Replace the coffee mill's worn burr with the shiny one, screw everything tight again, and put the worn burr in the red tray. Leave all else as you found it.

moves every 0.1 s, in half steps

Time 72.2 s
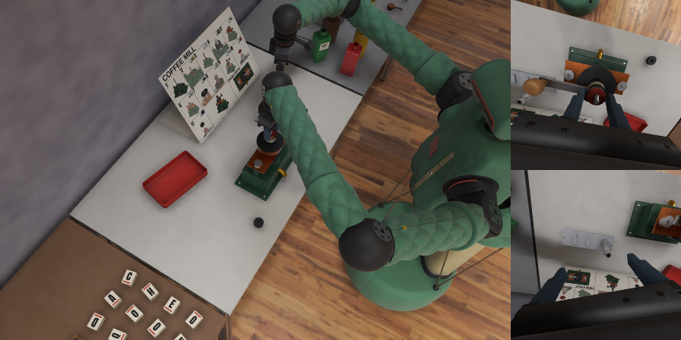C559 R538790517500600500486500401110e608788606 L529794454500600500449500414039e578731337

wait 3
L502496496500500500497
hold
hold
L502498498500500500497
hold
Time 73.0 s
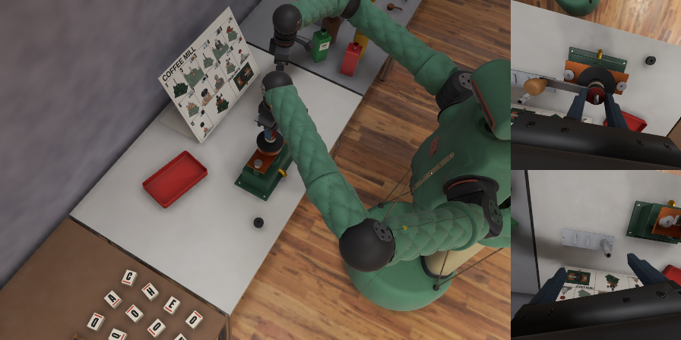C559 R538790517500600500486500401110e608788606 L529793454500600500449500414033e578731337

L502498498500500500497
hold
L502498500500500500497
hold
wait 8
L502496500
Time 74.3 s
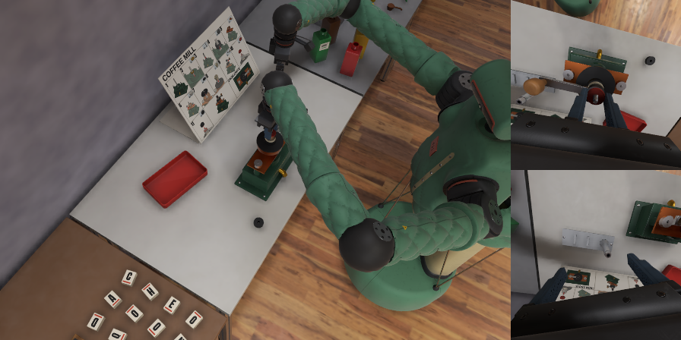C559 R538790517500600500486500401110e608788606 L529793453500600500449500414030e578731337

L502492500
L502488500
L502482500
L502478500
L502480498
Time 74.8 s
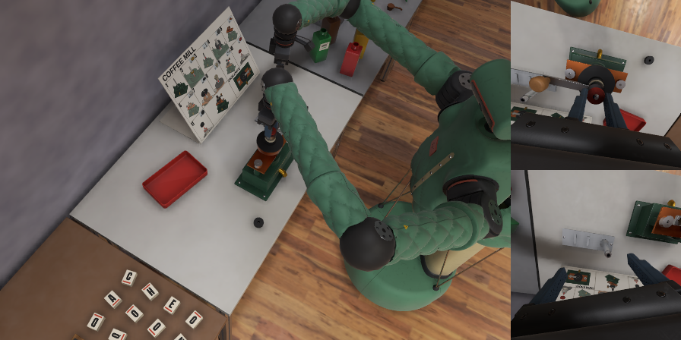C559 R538790517500600500486500401110e608788606 L529790454500600500449500414030e578730337

L502484498
L502484498e497498510
L502482498
L502484498
L502488498
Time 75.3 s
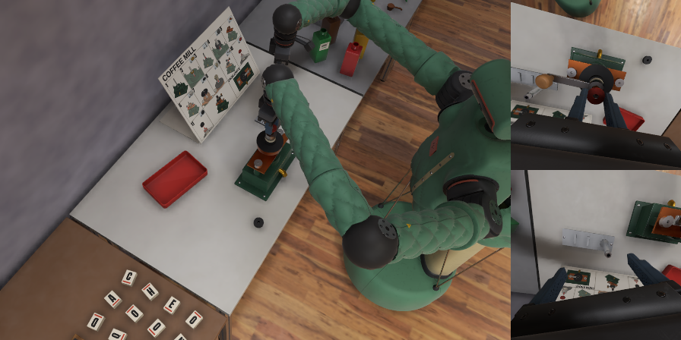C559 R538790517500600500486500401110e608788606 L529787454500600500449500414030e580728337

L502490496
hold
L502496498
hold
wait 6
R507494493500502500460e497496496 L498496482
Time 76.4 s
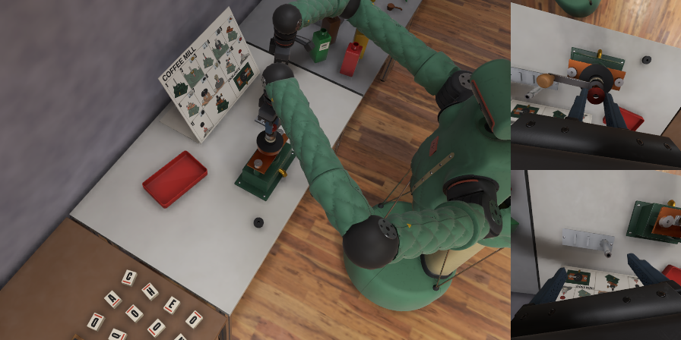C559 R538790517500600500486500401110e608788606 L529786454500600500449500414030e580728337

R512490485500502500460e499482496 L494496465
R519484478500504500460e502470498 L490494448
R524482473500506500463e506458499 L488494436
R526482471500506500500e508452497 L485496428
R526480469500506500500e507450495 L482496421
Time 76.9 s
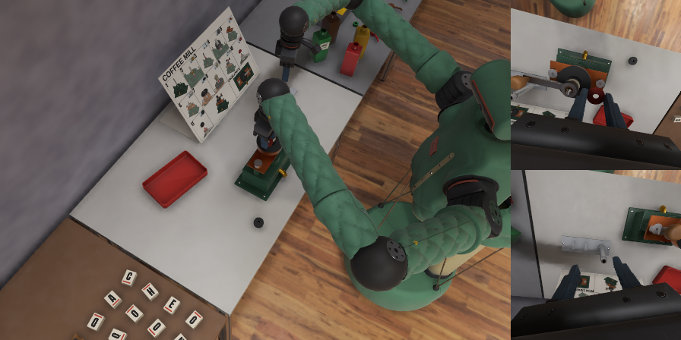C559 R543787511500600500481500402060e611778607 L526786438500600500449500414030e584731327

R524478469500506500500e505450493 L484496423
R526480469500506502500e507450491 L486498424
R528480469500506500500e509450489 L486506422
R528478469500506500500e508448487 L486512424
R526478469498508500500e508450487 L485520426
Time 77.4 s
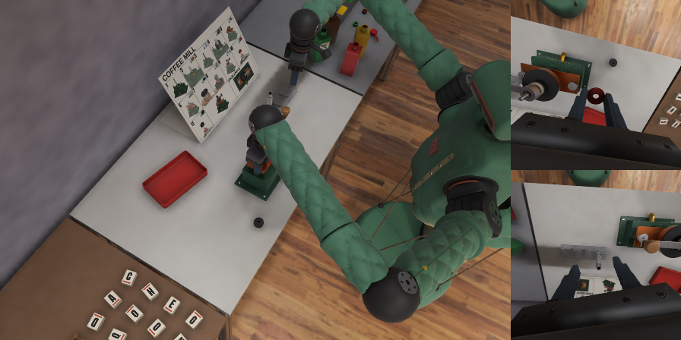C559 R550782503500600501475501403060e615762605 L521788417500600500449500414030e590737312

R528480469498508500500 L487530430
R528482469500508500500 L487540432e509536463
R522482467500506500500 L488546440
R519482464500508500500 L489552444
R515484464498508500500e481484475 L490558452e501536476
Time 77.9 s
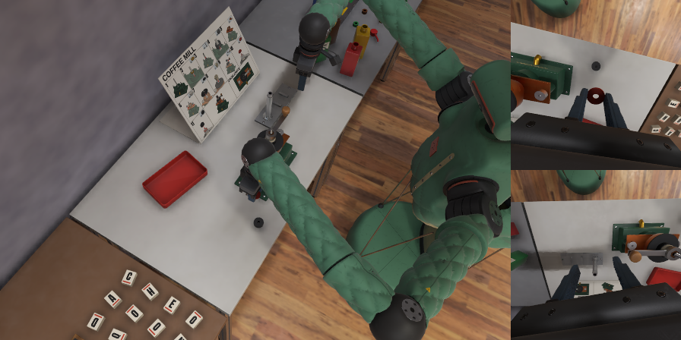C559 R555778494500600500469500405060e614755601 L517799402501600500449500414030e594747300

R507486463498510500500 L489560456
R501488462500510500500 L491564461
R495494461500510500500 L492564465e496536483
R489496462500510500500 L494568465
R482496465500510502500 L496568467
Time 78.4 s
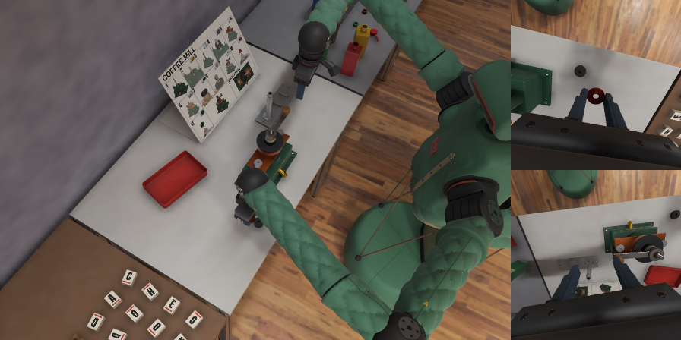C559 R553776483500600500459501409060e609750593 L514819389500600500449500414030e596756293

R480496467500508502500 L496568471e495532489
R480498467498508500500 L497568473
R478500467498508500500 L499570480
R479500471500508500500 L500568488e488528500
R481500473500508502500e478494467 L501564494
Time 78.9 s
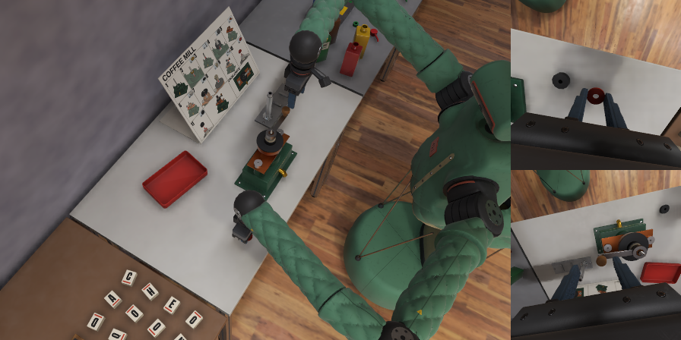C559 R547776474501600500452500412060e602749585 L513839384500600500449500414030e596764290

R487498478500508502500 L502552498
R492496485 L502538502
R497498492500502500500 L502518502
hold
hold
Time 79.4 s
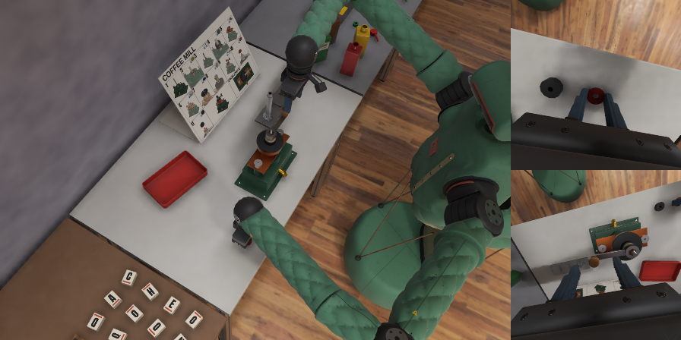C559 R545776470500600500450500414060e600747581 L513846383500600500449500414030e595767290

hold
R502496502
R502496502
R503494504 L502496502
L501494504
hold
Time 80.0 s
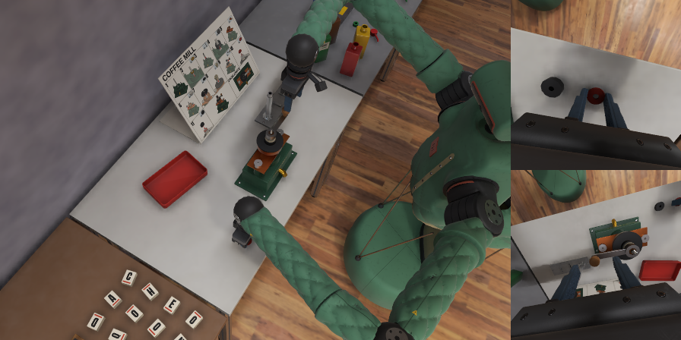C559 R545776471500600500450500414060e601747582 L513846384500600500449500414030e595767290

L502496502
hold
hold
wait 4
R497498496500500500494 L502498500
R490498487 L502500500
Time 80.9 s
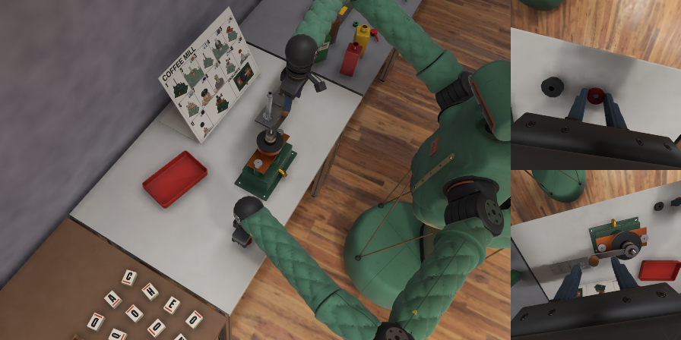C559 R544776470500600500450500414054e600747581 L513846384500600500449500414030e595767290

R483502478 L502502500
R475502473 L502502502
R470502468 L502504502
R470504466 L504504502
R470506464 L504504501
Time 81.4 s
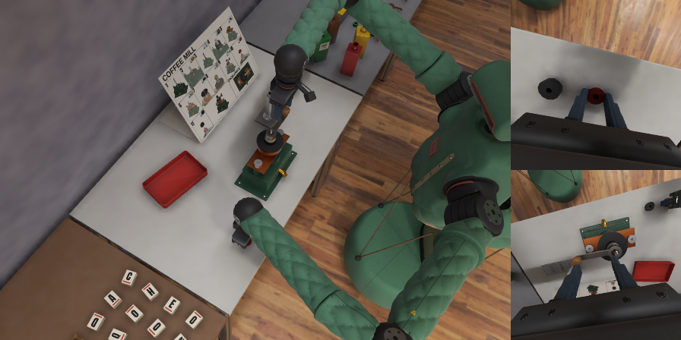C559 R536777461501600500450501414054e594747572 L513848384500600500449500414030e594768290

R468506466e472506454 L502502500
R470514466 L502502502
R476522471 L504500502
R486532482 L504500502
R497534494
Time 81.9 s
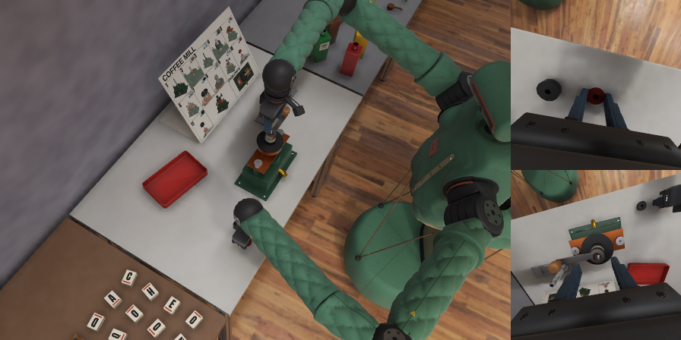C559 R530784454501600500450501414054e589749564 L513849384500600500449500414030e594768290

R502532498
R502522500
R502512502
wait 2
R504496501
hold
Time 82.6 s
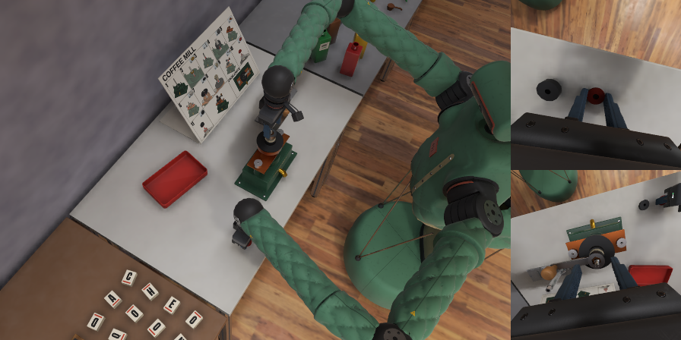C559 R530788454500600500450500414054e588752565 L513849384500600500449500414030e594768290

hold
hold
R504498501
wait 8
L502500502500500500520
hold
hold
hold
hold
hold
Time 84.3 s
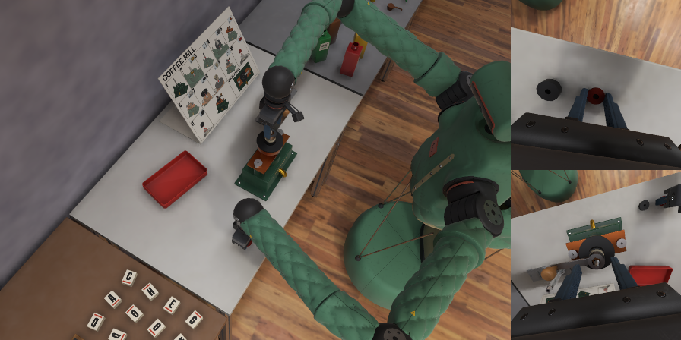C559 R530788453500600500450500414054e588752565 L513849384500600500449500414030e594768290

hold
hold
hold
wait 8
R502500502 L504488501e493494507
R502502502 L504476501
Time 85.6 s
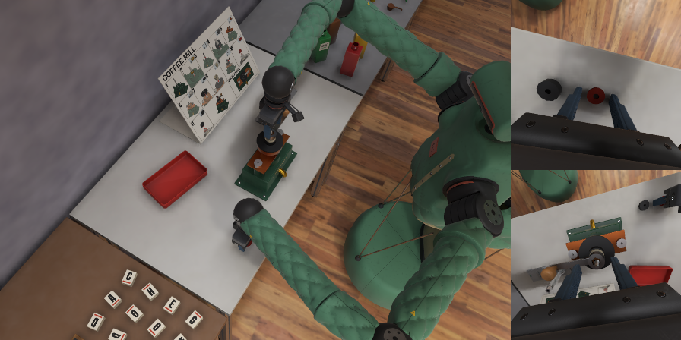C559 R530789453500600500450500414054e588752565 L513849384500600500449500414050e594768290

R502506502 L502460500
R504508502 L502450500
R502510502 L504442502
R502510502 L504438502e499480508
R500512502 L502438502
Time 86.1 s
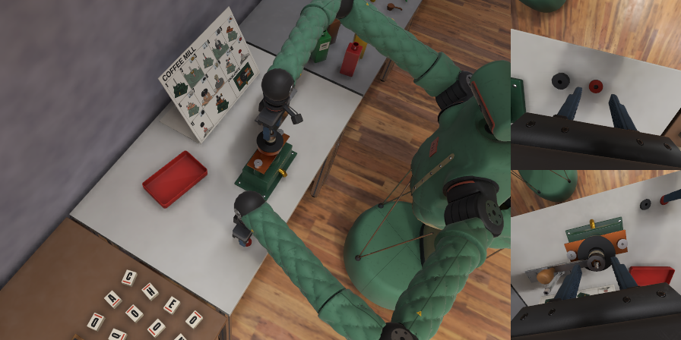C559 R529792454500600500450500414054e587753565 L513836384500600500449500414050e596764289

R500512502 L502436502
R500512502 L502440502
R502508502 L502446500e496482512
R502506502e495508495 L502454500
R502504502 L502464502
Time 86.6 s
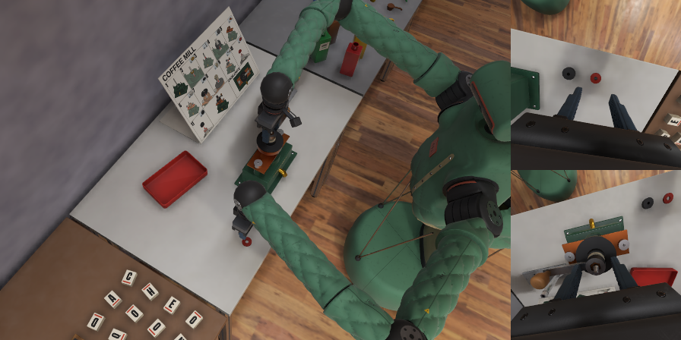C559 R529795454500600500450500414054e587755566 L513823384500600500449500414050e598758290

L504480502
hold
L502496500
hold
R504496502500500500460
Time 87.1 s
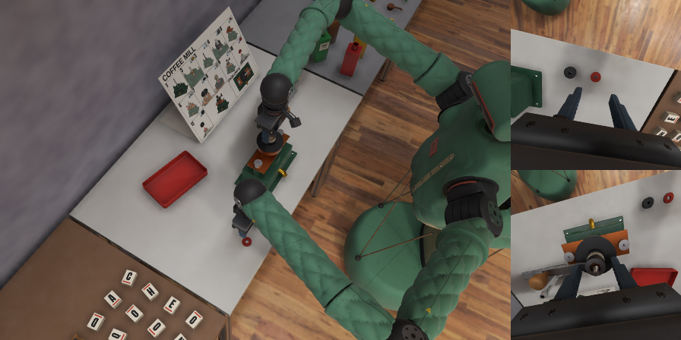C559 R529796454500600500450500414054e587754566 L513819384500600500449500414050e598758290

R504496502500500500460
R504498502500500502460
R504498502500500502463
R504498502
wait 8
R504494502
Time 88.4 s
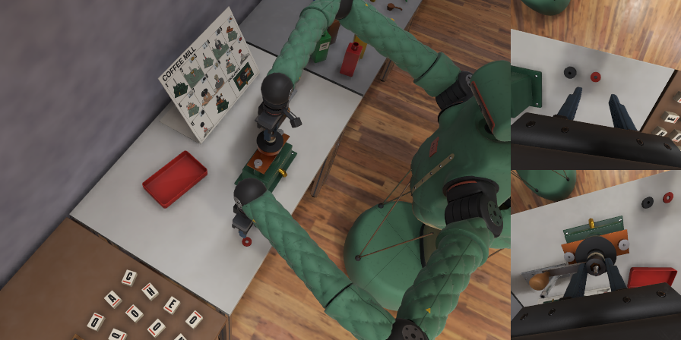C559 R529795454499600500450500414034e587754566 L513819384500600500449500414050e598758290

R504490502
R504484502
R502480502
R502480502
R502480500
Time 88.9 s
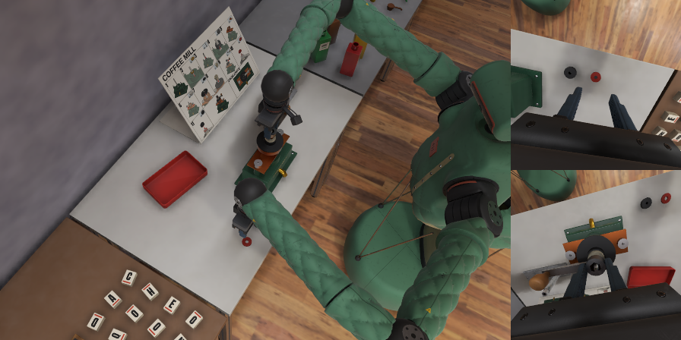C559 R529793454500600500450500414033e587753565 L513819384500600500449500414050e598758290

R502478502
R504478502
R504478502
R504478501
R502478500
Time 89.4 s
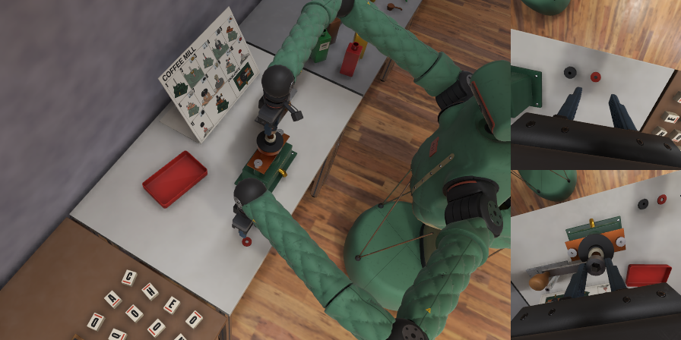C559 R529788454500600500450500414033e588751565 L513819384500600500449500414050e598758290

R502478502
R502480502
R504482502
R504484502
R504488502
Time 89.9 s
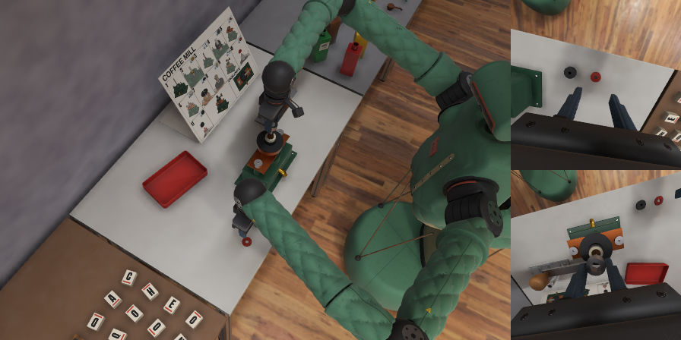C559 R529784454500600500450500414033e588749564 L513819384500600500449500414050e598758290

R502492502
hold
hold
hold
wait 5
R513496512e499502504 L502496502500500500510
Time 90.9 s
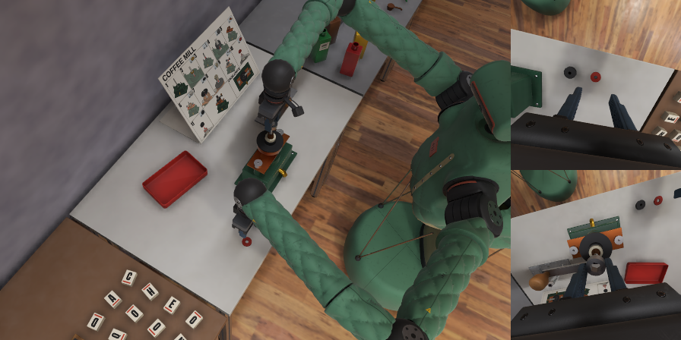C559 R529783454500600500450500414033e588749564 L513819384500600500449500414050e598758290

R525494525
R537492539 L504496502
R546494550500500498500
R551492557
R553492559e532508552 L502494502
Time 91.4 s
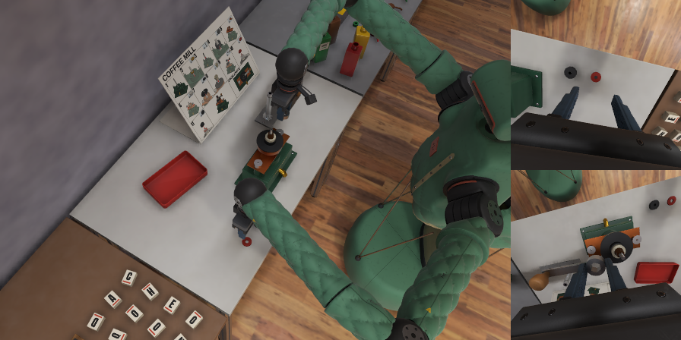C559 R539782466500600500450500414033e595749576 L513819384500600500449500414060e598757290

R555494559 L503486508
R557494562 L506476517
R554494563 L508460529
R554496563e539512555 L509450537
R552498563 L511444542
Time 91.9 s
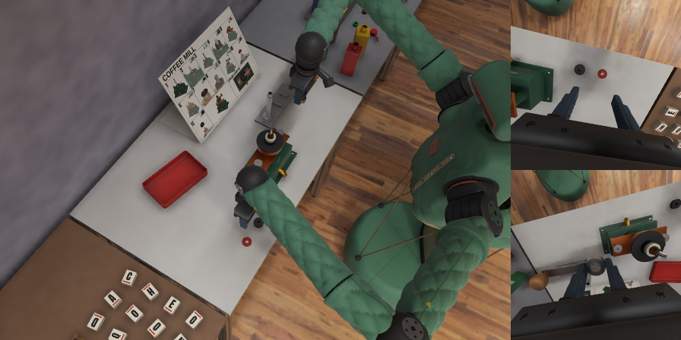C559 R554782482500600500450500414033e607751592 L514811390500600500449500414060e597754293

R550500563 L513442542
R548504563 L513440544e481468536
R548506565 L513438544
R548506565e550522553 L514440546
R548508565 L514442546
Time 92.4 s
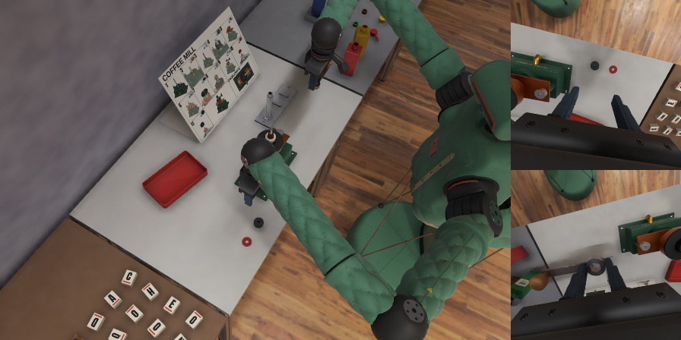C559 R565784497500600500450500414033e621756607 L517797400500600500449500414060e594746300

R548508565 L514444548
R546508564e554528549 L514446550e480468544
R546510566 L515452556
R546508564 L517458559
R544508562e559528544 L516470563e476474549
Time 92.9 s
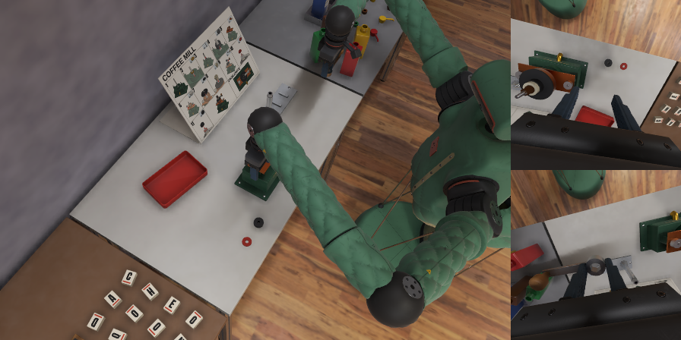C559 R577787514500600500450500414033e637763621 L520784415500600500449500414060e591738310

R546508564 L516478565
R546508564 L518486567
R544508562 L519494569e471486555
R543506558 L517500569
R540504553 L517500569
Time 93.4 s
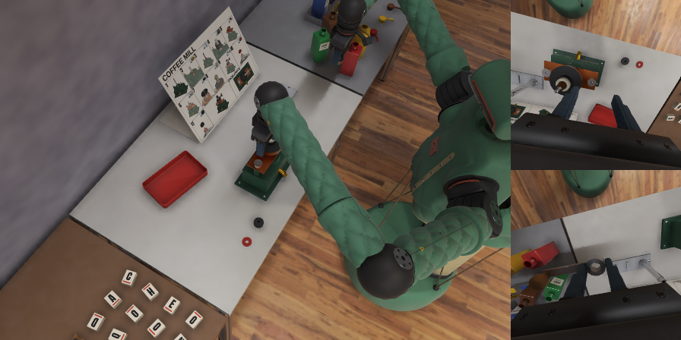C559 R590790533500600500450500414033e656771632 L525782435500600500449500414060e586731322

R531502540e546520520 L518502567e473488557
R523502527 L516504565
R515498512 L516512561
R506496501 L517522557e473500551
L513538540
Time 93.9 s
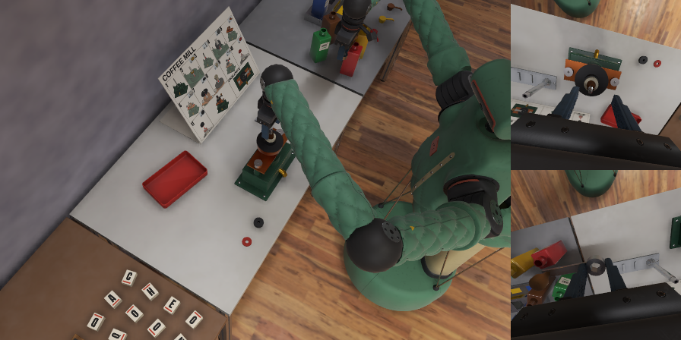C559 R593791538500600500450500414033e664774635 L529786452500600500449500414060e581728335

R502496498 L509546521
L505544507
L502532500
L502516498
L502504498
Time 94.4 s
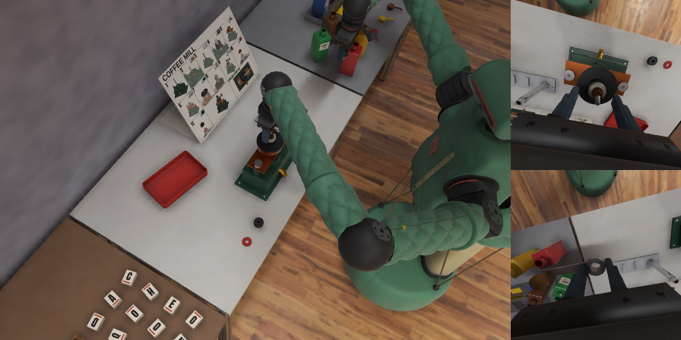C559 R594791539500600500450500414033e665774635 L529795454501600500449500414060e577732337

hold
hold
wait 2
R501496496 L501498494
R501496494 L501498492e497500506
R501496494
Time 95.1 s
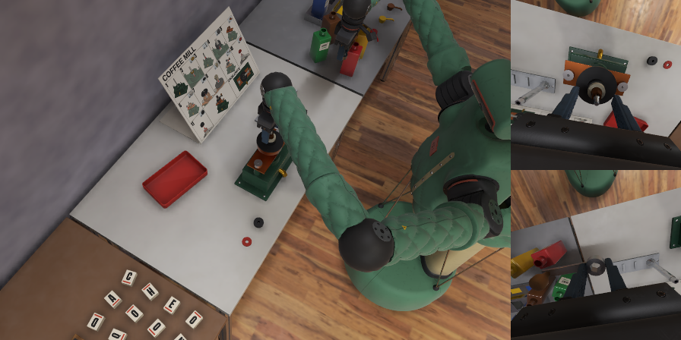C559 R593791538500600500450500414033e664774635 L529795454500600500449500414060e578731337

hold
hold
hold
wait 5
L502502498500500500497
L502506498
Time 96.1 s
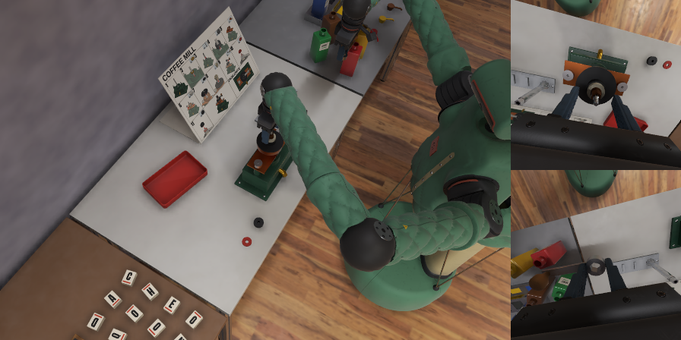C559 R593791538500600500450500414033e664774635 L529795454500600500449500414060e578731337

L502512496
L501514496500500502497
L501518496
L502518498
L502518498
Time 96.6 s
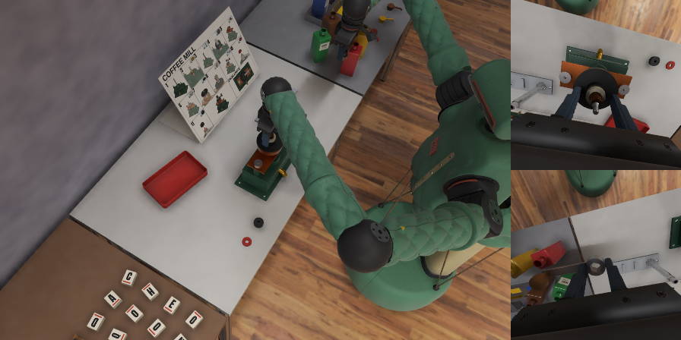C559 R593791538500600500450500414033e664774635 L529800454500600500449500414054e577733336

L502518498
L502514498
L501510496
hold
hold
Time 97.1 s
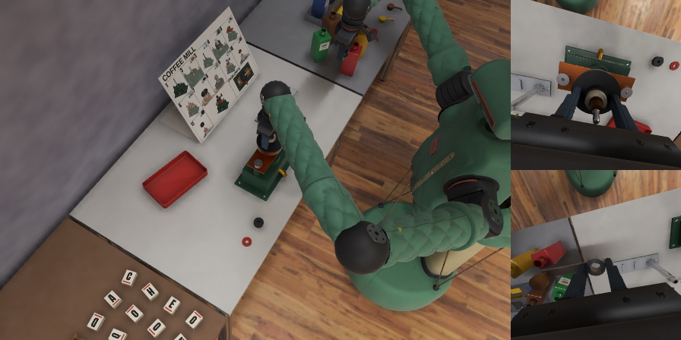C559 R593791538500600500450500414033e664774635 L529804454500600500449500414055e576735336

L502500496500500500493
hold
hold
L502500496500500500493
hold
L500500498500500500493
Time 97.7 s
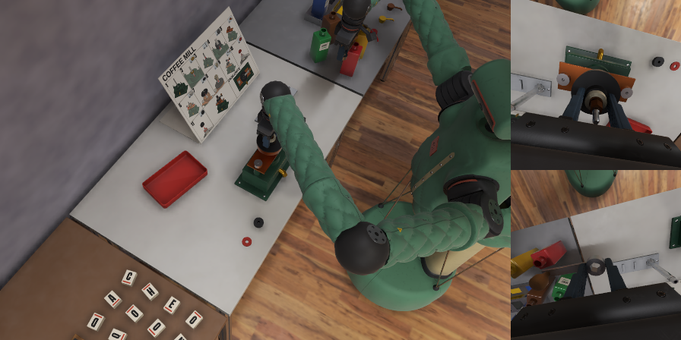C559 R593791538500600500450500414033e664774635 L529804454500600500449500414040e576735336

hold
hold
hold
L502500496500500500493
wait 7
L502498498
L500496498
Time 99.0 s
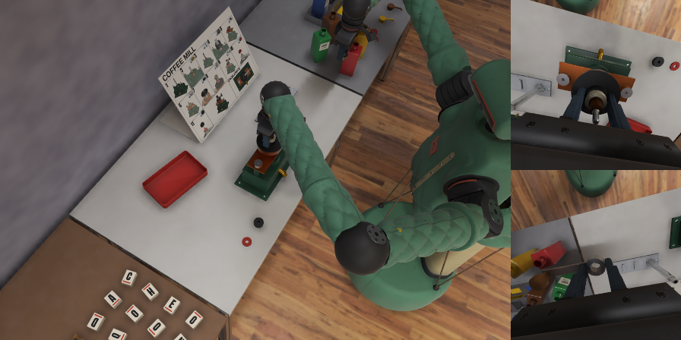C559 R593791538500600500450500414033e664774635 L529804454500600500449500414039e576735336

L500492498e496496512
L502486496
L504482497
L502484498
L502484498
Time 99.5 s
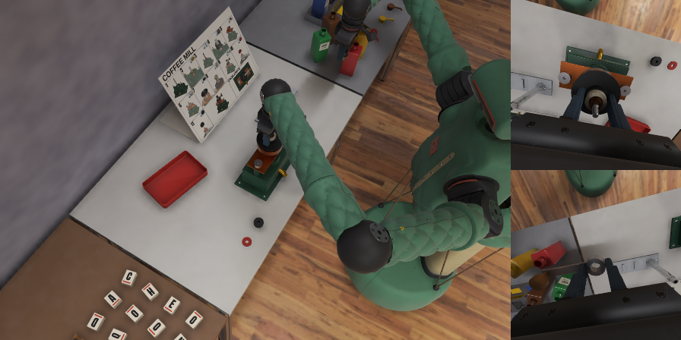C559 R593791538500600500450500414033e664774635 L529801454500600500449500414039e577733336

L502484498
L502486498
L502486498
L502488498
L502490498
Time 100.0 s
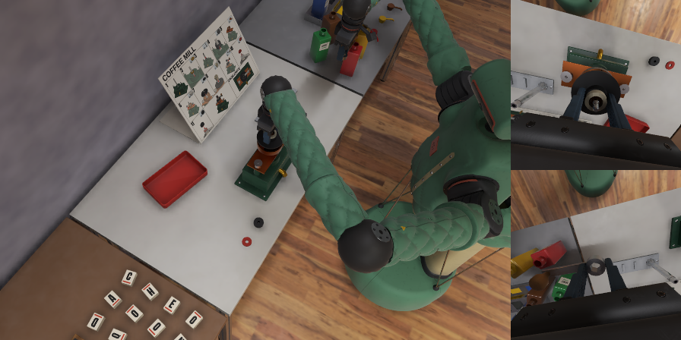C559 R593791538500600500450500414033e664774635 L529798454500600500449500414039e577733336

hold
hold
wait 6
L501490496
L501484496
L502476498
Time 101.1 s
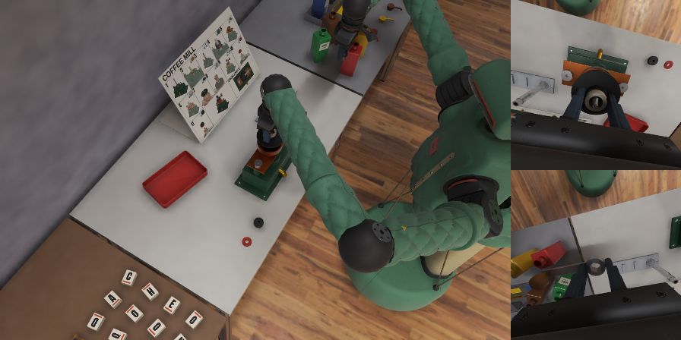C559 R593791538500600500450500414033e664774635 L529796453500600500449500414039e578732336

L502470498
L502466498e500490512
L502466498
L502464498
L502464496
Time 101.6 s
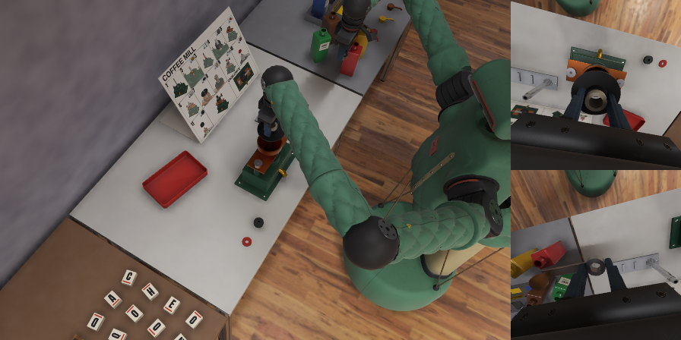C559 R593791538500600500450500414033e664774635 L529788454500600500449500414039e579729337

L501466496
L501470496
L502476496
L502480498
hold
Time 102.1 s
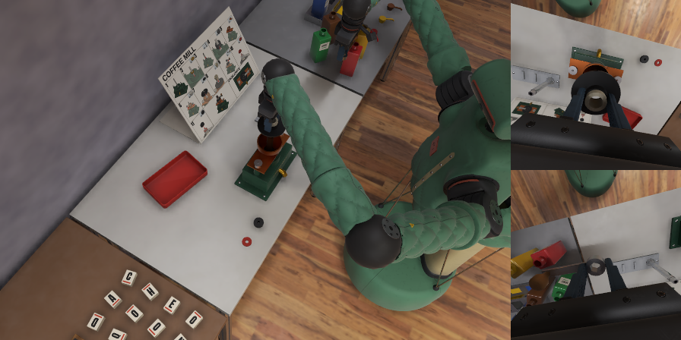C559 R593791538500600500450500414033e664774635 L529781454500600500449500414039e580727337

L502494498
hold
hold
L498498486e498502502
L493498473
L489496458
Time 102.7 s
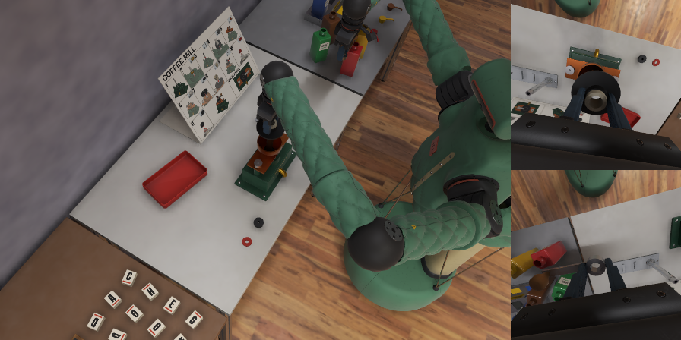C559 R593791538500600500450500414033e664774635 L528782450500600500449500414039e581727335

L485498448
L482498439e504516470
L482496437
L484494437
L482496437
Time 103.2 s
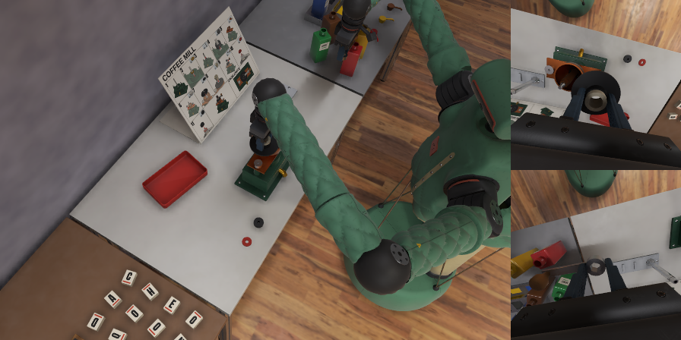C559 R593791538500600500450500414033e664774635 L523781436500600500449500414039e585731325

L482496435e508516471
L480498433
L480496435
L480498435e507518475
L480498435
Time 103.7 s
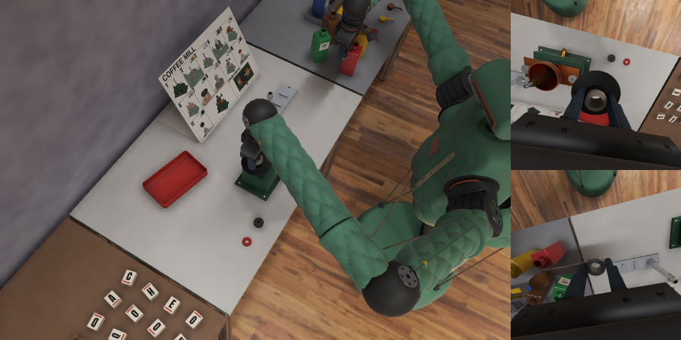C559 R593791538500600500450500414033e664774635 L517781419500600500449501414039e589736314

L482498435
L482502437
L480508435e507520477
L480514437
L482516437
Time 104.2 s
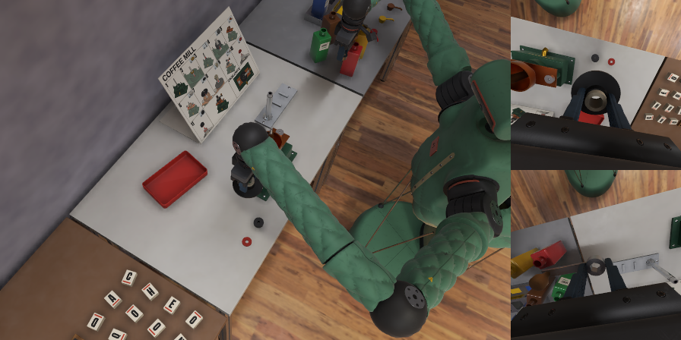C559 R593791538500600500450500414033e664774635 L511784401500600500449501414039e593741305

L481522441
L481528441e503522480
L483532445
L483534447
L484538452
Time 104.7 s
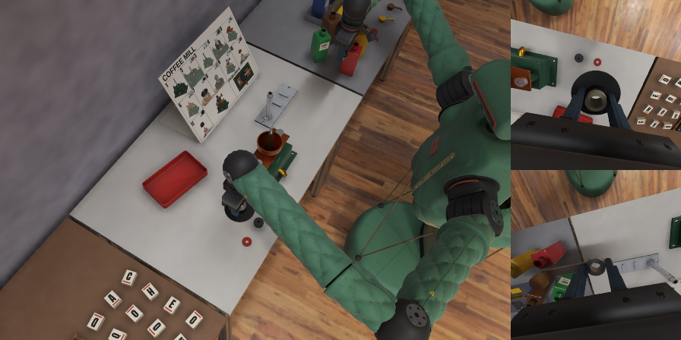C559 R593791538500600500450500414033e664774635 L506793386500600500449500414039e596748298

R502496498 L484540454
L485544458e497524490
L485548458
L485548458
L487548460
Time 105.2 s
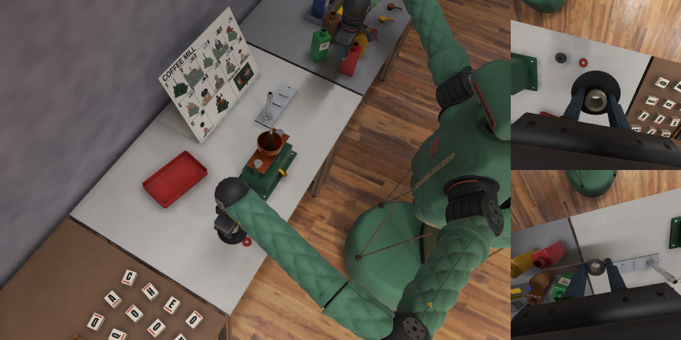C559 R593791538500600500450500414033e664774635 L501805376500600500449500414039e597755292

L489550462e495524493
L486552464
L488550466
L490552468
L490554470e492522499
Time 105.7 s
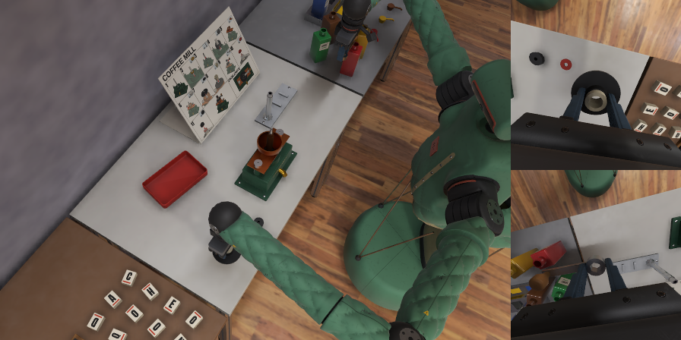C559 R593791538500600500450500414033e664774635 L497820366500600500449500414039e598762288

L491556475
L494556481
L496558487e485520504
L499558494
L502552498
